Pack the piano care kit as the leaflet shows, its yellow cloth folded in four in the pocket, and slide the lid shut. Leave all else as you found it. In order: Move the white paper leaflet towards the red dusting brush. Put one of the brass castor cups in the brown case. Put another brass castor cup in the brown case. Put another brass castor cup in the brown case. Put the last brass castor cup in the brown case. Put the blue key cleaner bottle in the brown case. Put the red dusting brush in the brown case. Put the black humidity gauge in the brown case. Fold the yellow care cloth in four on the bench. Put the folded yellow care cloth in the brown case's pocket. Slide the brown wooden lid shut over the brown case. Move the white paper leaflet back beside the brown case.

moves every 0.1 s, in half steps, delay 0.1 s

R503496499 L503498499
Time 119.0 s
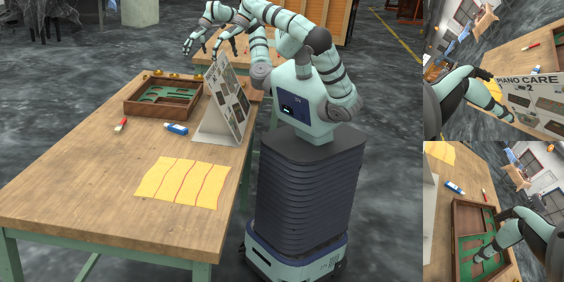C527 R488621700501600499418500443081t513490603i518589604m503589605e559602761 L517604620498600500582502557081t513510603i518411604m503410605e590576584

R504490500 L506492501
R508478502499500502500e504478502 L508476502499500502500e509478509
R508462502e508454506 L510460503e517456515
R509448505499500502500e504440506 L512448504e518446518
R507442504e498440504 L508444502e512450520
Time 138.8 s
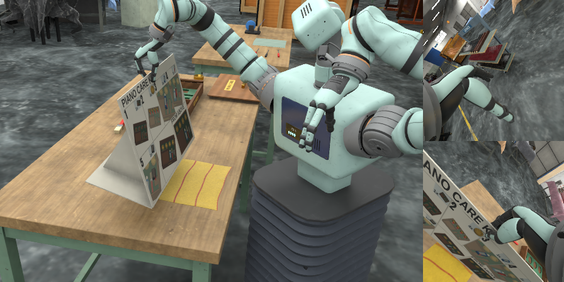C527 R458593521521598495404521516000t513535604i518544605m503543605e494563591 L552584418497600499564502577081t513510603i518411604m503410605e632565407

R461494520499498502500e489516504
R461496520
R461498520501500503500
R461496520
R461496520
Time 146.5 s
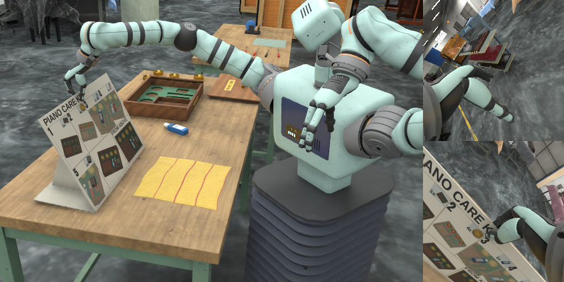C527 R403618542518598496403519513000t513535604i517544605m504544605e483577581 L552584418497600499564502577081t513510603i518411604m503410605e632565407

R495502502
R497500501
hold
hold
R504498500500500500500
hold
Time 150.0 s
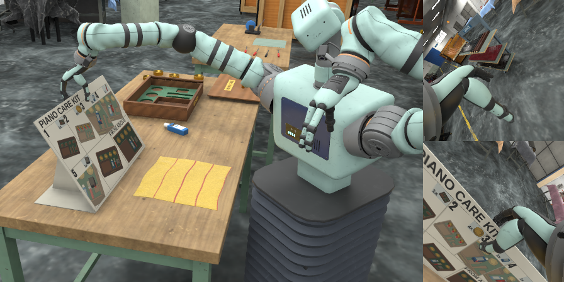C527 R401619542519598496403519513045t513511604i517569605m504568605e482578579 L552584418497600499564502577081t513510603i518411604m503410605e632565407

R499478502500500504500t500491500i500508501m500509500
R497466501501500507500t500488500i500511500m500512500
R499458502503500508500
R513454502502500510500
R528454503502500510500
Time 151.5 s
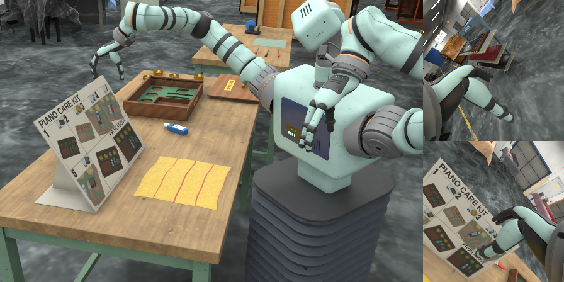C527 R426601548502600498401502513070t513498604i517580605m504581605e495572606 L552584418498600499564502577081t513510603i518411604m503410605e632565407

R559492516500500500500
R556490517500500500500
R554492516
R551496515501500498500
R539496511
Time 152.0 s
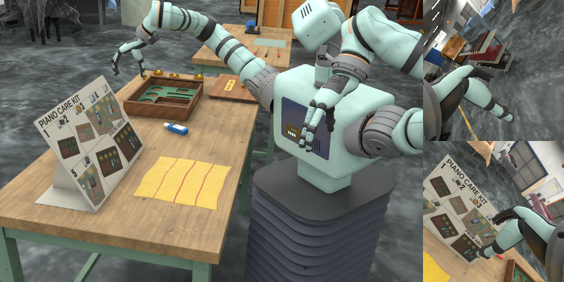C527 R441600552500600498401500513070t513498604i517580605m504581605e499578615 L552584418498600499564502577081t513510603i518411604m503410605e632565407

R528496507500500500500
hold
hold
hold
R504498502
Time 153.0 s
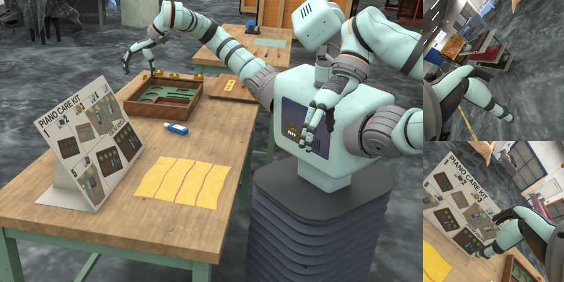C527 R447600556500600499401500513070t513498604i517580605m504581605e500580620 L552585419498600500564502577081t513510603i518411604m503410605e632565409

B480480500
B476476500
B472472500
B468469500
B465466500
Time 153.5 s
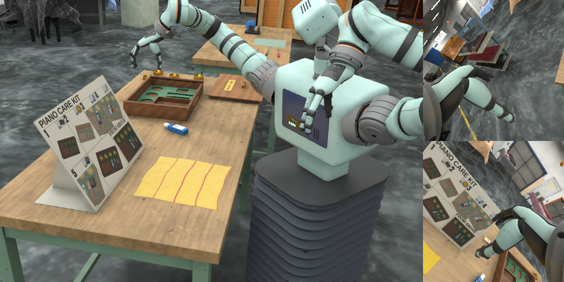C527 R451600574500600499401500513070t513498604i517580605m504581605e503580636 L556584438497600499564502577081t513510603i518411604m503410605e635565425

B462462500
B459459500
B456456499
B454454499
B453453500
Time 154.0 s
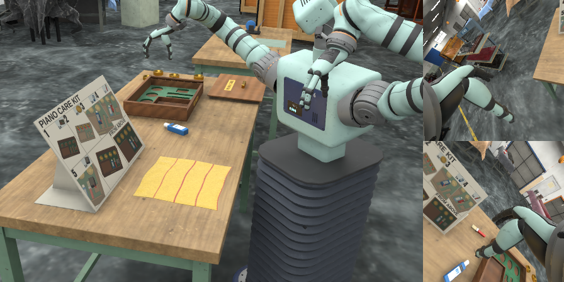C527 R457600606500600499401500513070t513498604i517580605m504581605e510580667 L562584470497600499564502577081t513510603i518411604m503410605e641565455

B451452500
B450450500
B450449500
B449449500
B449450500
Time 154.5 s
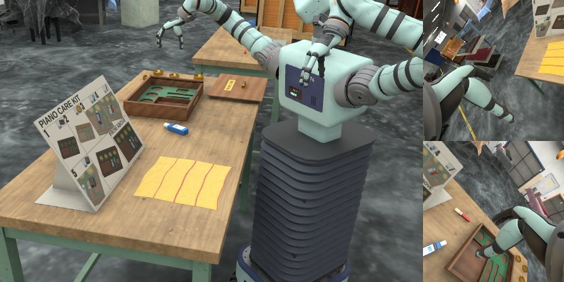C527 R464600644500600499401500513070t513498604i517580605m504581605e517580704 L569584508497600499564502577081t513510603i518411604m503410605e648565493

B450450499
B451451499
R503498499 B452453500
B454455500
R504496497 B457457500
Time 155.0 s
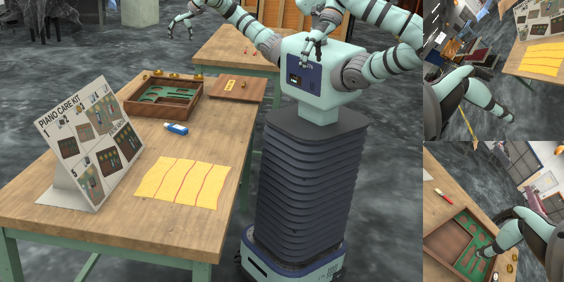C527 R472600682500600499401500514070t513498604i517580605m504581605e524580742 L577584546498600499564502577081t513510603i518411604m503410605e655565531

B460460500
B462462500
B465465500
B469469500
B473473500
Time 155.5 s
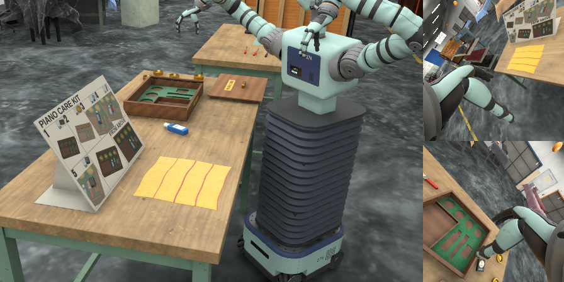C527 R478600712500600498401500514070t513498604i517580605m504581605e530580773 L582584576498600499564502577081t513510603i518411604m503410605e661565561

B477477500
B481481500
B485485500
B489490500
B494494499
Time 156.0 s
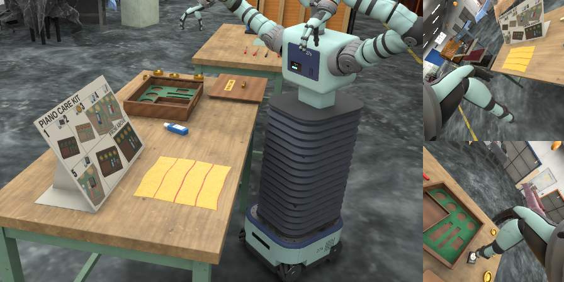C527 R481600727500600498401500513070t513498604i517580605m504581605e534580789 L585584591497600499564502577081t513510603i518411604m503410605e665565578

hold
hold
hold
hold
hold
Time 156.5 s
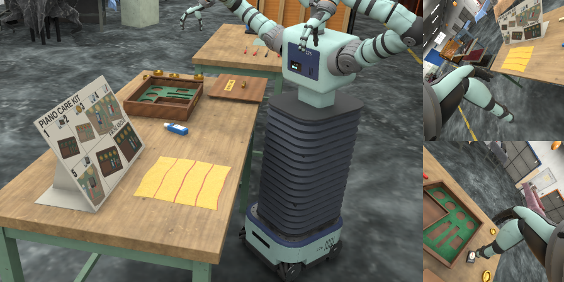C527 R481600728500600499401500514070t513498604i517580605m504581605e534580792 L585584591498600499564502577081t513510603i518411604m503410605e665565580

hold
hold
hold
Re504492500
R499500502t500498500i500502500m500502500
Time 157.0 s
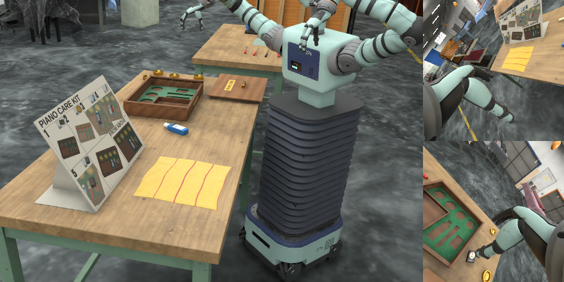C527 R481600728500600499401500514070t513498604i517580605m504581605e534580792 L585584592497600499564502576081t513510603i518411604m503410605e665565580

R492508512
R482520522500498500500e495526509
R470526532502498501500e489544512
R460534540503498499500
R452540545503496499500
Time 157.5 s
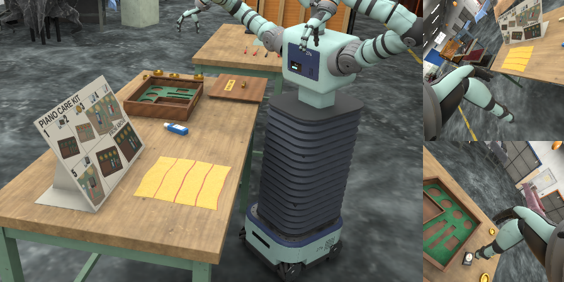C527 R476605733500600499401500513074t513496604i517582605m504582605e534585794 L586584591497600499564502577081t513510603i518411604m503410605e665565580

R452546550502496501500
R452544550504496502500
R451542549504496502500e492550507
R449544548504498502500e488552501
R449544548504498502500
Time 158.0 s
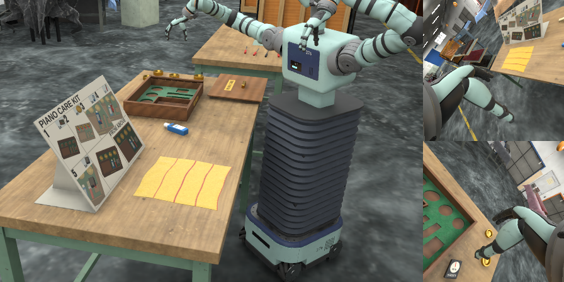C527 R461618746500600501400500509074t513496604i517582605m504583605e531600797 L586584592497600499564502576081t513510603i518411604m503410605e665565580

R448546550504496502500
R448544550504496502500
R450546551
R451546552502498501500
R451546552504496502500
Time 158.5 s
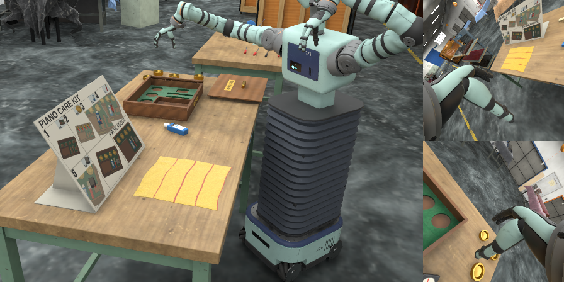C527 R446632760501600504400501506074t513496604i517582605m504583605e529612796 L585584592497600499564502576081t513510603i518411604m503410605e665565580

R450546551504496502500
R449546553504498502500
R450546551504498502500
R451548547504498502500
R457554541504498502500
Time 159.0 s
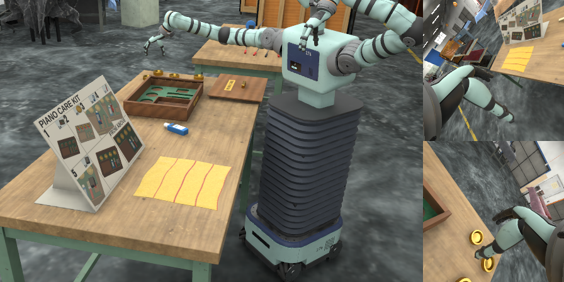C527 R431646773502600506400502502074t513496604i517582605m504583605e524621791 L585584592497600499564502576081t513510603i518411604m503410605e665565580

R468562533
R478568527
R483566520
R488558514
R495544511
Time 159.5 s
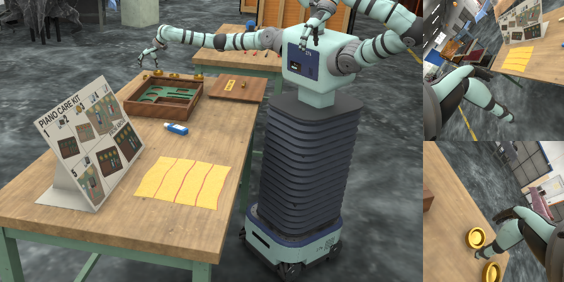C527 R423664780501600507400501501074t513496604i517582605m504583605e519628783 L585584592497600499564502576081t513510603i518411604m503410605e665565580

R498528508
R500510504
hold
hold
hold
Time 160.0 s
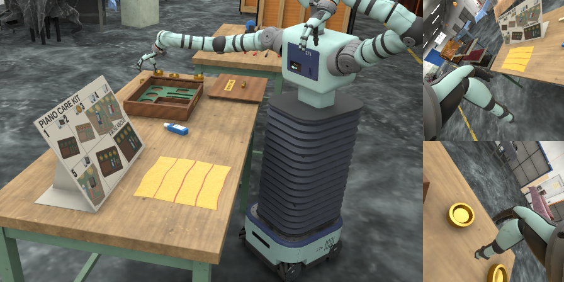C527 R422670781501600507400501501074t513496604i517582605m504583605e518631781 L585584592497600499564502576081t513510603i518411604m503410605e665565580

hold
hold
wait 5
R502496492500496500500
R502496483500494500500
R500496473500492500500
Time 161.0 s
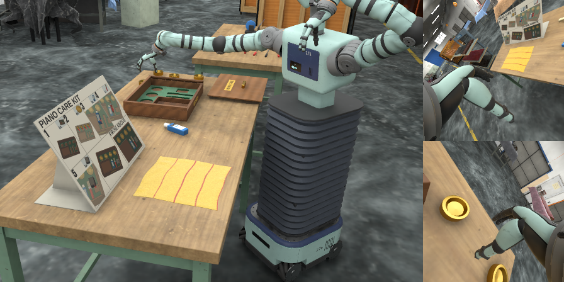C527 R422670780501600507400501500074t513496604i517582605m504583605e518631781 L585584592498600499564502576081t513510603i518411604m503410605e665565580

R498496463500490500500
R498496456499488502500
R498496454499486502500
R498496454500486500500
R498496454500486500500
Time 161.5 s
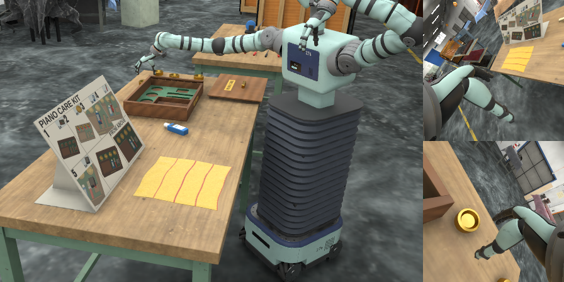C527 R421670770500600507401500490074t513496604i517582605m504583605e517632778 L585584592498600499564502576081t513510603i518411604m503410605e665565580

R498500461499488502500
R498504468499490502500
R501506480500494500500
R503506490
R502504496
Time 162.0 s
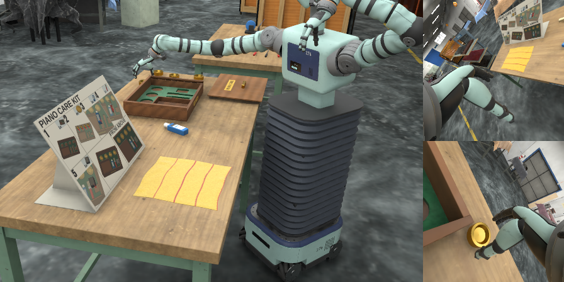C527 R420671761499600508402500480074t513496604i517582605m504583605e516634775 L585584592498600499564502576081t513510603i518411604m503410605e665565580

hold
hold
hold
R504498500
R504500500
R504504500
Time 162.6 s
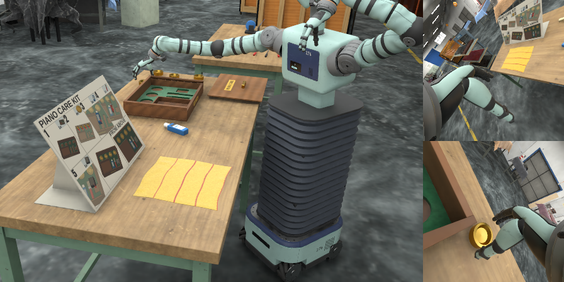C527 R420673760499600507402500480074t513496604i517582605m504583605e516634774 L585584592497600499564502576081t513510603i518411604m503410605e665565580

R505506498
R505508498
R504508500
R503506499
R503506499
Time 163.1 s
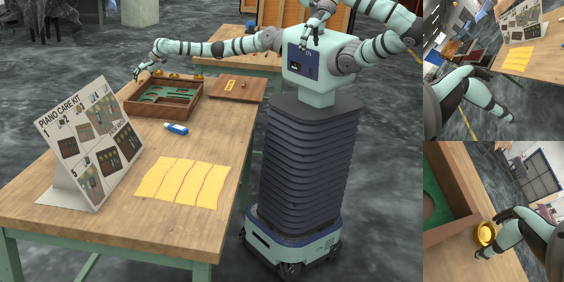C527 R420676760499600507402500480074t513496604i517582605m504583605e516636774 L585584592498600499564502576081t513510603i518411604m503410605e665565580

R503506499
R504506500
R504502500
hold
hold
